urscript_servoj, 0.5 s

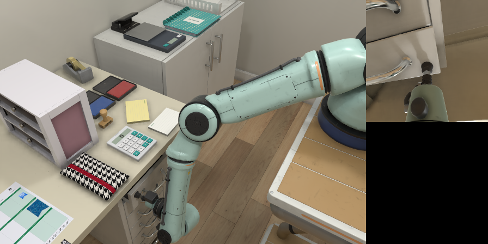R joints -24 114 25 65 14 -89 -22, 781 190 572, 99 1 -12, -1 100 0, 0. Camera 321 601 1458, 40 -62 -68, -84 -54 0
servoj([-0.4201, 1.9876, 0.4422, 1.1259, 0.2522, -1.5570, -0.3888])
rq_move(255)

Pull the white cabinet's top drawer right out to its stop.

servoj([-0.4364, 1.9817, 0.4431, 1.2075, 0.2702, -1.6335, -0.3676])
